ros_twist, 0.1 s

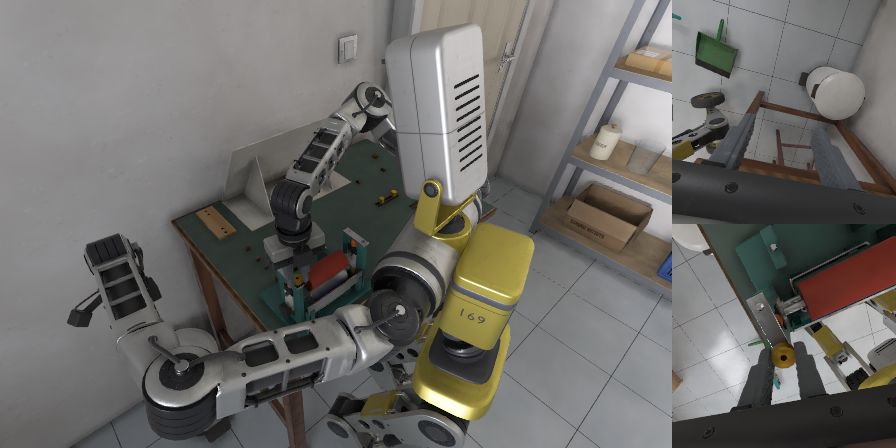R 279 136 185, -1 0 -100, -49 -87 0, 22. L 480 371 142, 1 0 -100, 95 -30 1, 60. Base. Camera -56 574 805, 37 -66 -65, -86 -50 2

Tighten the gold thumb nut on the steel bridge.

right_twist: {linear: {x: 0.001, y: 0.005, z: 0.009}, angular: {x: 0.01, y: -0.01, z: -1.75}}
right_gripper: {position: 0.017}
left_twist: {linear: {x: 0.000, y: 0.000, z: 0.000}, angular: {x: 0.00, y: 0.00, z: 0.00}}
left_gripper: {position: 0.060}
cmd_vel: {linear: {x: 0.000, y: 0.000}, angular: {z: 0.00}}
